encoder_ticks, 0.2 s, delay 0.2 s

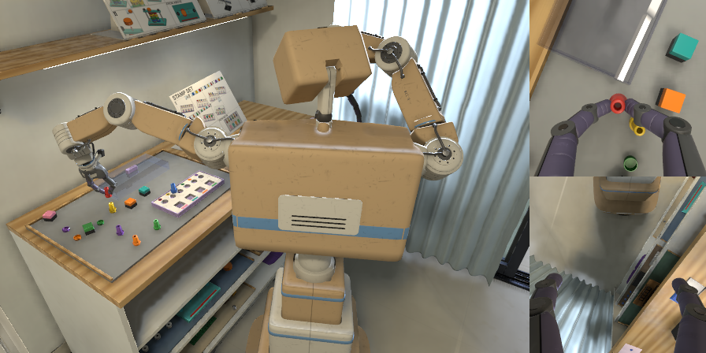R joints 139 -15 -121 57 -85 60 61, 406 -51 1081, 0 0 -100, 0 100 0, 126, tips 0 -74 146, 0 74 147. L joints 134 65 104 57 64 26 -125, 202 763 853, 33 1 -94, 2 -100 0, 11, tips 0 14 145, 0 -13 146. Torso joints 434. Base. Camera -800 24 1600, 83 13 -54, 14 -99 -2
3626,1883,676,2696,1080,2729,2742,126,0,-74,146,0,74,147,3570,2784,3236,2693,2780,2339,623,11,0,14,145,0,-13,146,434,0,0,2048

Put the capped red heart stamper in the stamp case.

3627,1881,676,2695,1080,2730,2742,126,0,-74,146,0,74,147,3531,2538,3181,3139,2774,2149,545,0,0,-1,138,0,11,135,434,0,0,2048
